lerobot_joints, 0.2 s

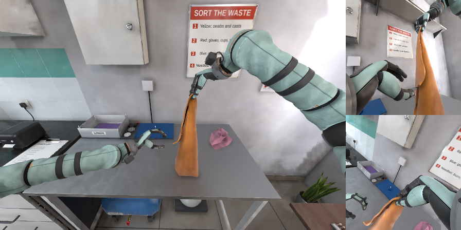R joints 93 53 -44 93 110 -92 82, 521 -62 447, 0 40 -92, 96 24 10, 0, tips 11 31 106, 18 42 105, 5 43 107. L joints 58 65 -67 117 129 17 -18, 487 55 248, 18 -87 -46, -80 14 -58, 32, tips 13 -17 105, 18 -62 105, 3 -61 105. Torso joints 330. Base. Head 1 27. Camera 111 3 596, 87 2 -50, 2 -100 0
{"right_j1.pos": 92.6, "right_j2.pos": 52.9, "right_j3.pos": -43.9, "right_j4.pos": 93.2, "right_j5.pos": 110.2, "right_j6.pos": -91.9, "right_j7.pos": 82.2, "right_grip.pos": 0, "right_thumb_x.pos": 10.9, "right_thumb_y.pos": 30.8, "right_thumb_z.pos": 106.0, "right_index_x.pos": 18.0, "right_index_y.pos": 42.2, "right_index_z.pos": 105.5, "right_middle_x.pos": 4.8, "right_middle_y.pos": 43.0, "right_middle_z.pos": 106.5, "left_j1.pos": 58.1, "left_j2.pos": 65.5, "left_j3.pos": -67.0, "left_j4.pos": 117.0, "left_j5.pos": 128.9, "left_j6.pos": 16.8, "left_j7.pos": -18.1, "left_grip.pos": 40, "left_thumb_x.pos": 12.7, "left_thumb_y.pos": -17.0, "left_thumb_z.pos": 104.6, "left_index_x.pos": 17.6, "left_index_y.pos": -61.9, "left_index_z.pos": 105.4, "left_middle_x.pos": 3.4, "left_middle_y.pos": -61.3, "left_middle_z.pos": 104.8, "t1.pos": 330.1, "forward.pos": 0.0, "left.pos": 0.0, "turn_left.pos": 0.0, "pan.pos": 1.4, "tilt.pos": 27.1}

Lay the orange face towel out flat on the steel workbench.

{"right_j1.pos": 92.6, "right_j2.pos": 52.8, "right_j3.pos": -43.9, "right_j4.pos": 93.1, "right_j5.pos": 110.2, "right_j6.pos": -91.8, "right_j7.pos": 82.2, "right_grip.pos": 0, "right_thumb_x.pos": 14.5, "right_thumb_y.pos": 55.5, "right_thumb_z.pos": 96.9, "right_index_x.pos": 16.5, "right_index_y.pos": 27.9, "right_index_z.pos": 99.1, "right_middle_x.pos": 4.3, "right_middle_y.pos": 34.1, "right_middle_z.pos": 101.8, "left_j1.pos": 57.2, "left_j2.pos": 64.1, "left_j3.pos": -67.5, "left_j4.pos": 120.2, "left_j5.pos": 126.0, "left_j6.pos": 25.7, "left_j7.pos": -23.6, "left_grip.pos": 40, "left_thumb_x.pos": 13.5, "left_thumb_y.pos": -16.5, "left_thumb_z.pos": 103.7, "left_index_x.pos": 17.5, "left_index_y.pos": -61.9, "left_index_z.pos": 105.4, "left_middle_x.pos": 3.5, "left_middle_y.pos": -61.1, "left_middle_z.pos": 104.6, "t1.pos": 330.1, "forward.pos": 0.1, "left.pos": 0.0, "turn_left.pos": 0.0, "pan.pos": 1.5, "tilt.pos": 27.2}
